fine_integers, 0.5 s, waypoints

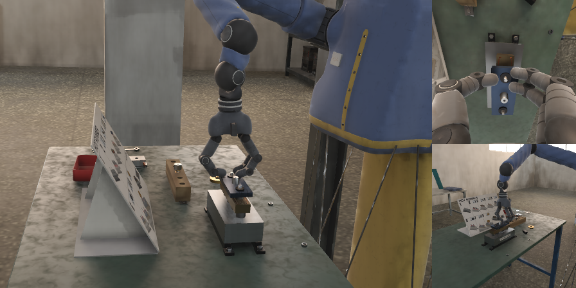R 620 187 132, -6 2 -100, -98 20 7, 20, tips 0 -22 158, 15 21 160, -15 21 160. Base. Camera 1184 1356 604, -39 -88 -29, -92 39 5
62030,18672,13220,19659,-23973,-815,2008,0,-2184,15763,1517,2089,15989,-1517,2060,15997,0,0,0

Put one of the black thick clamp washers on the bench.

61934,18695,13135,19660,-23970,-829,720,0,-1567,15882,1517,1310,15993,-1517,1282,16001,-6,3,-1
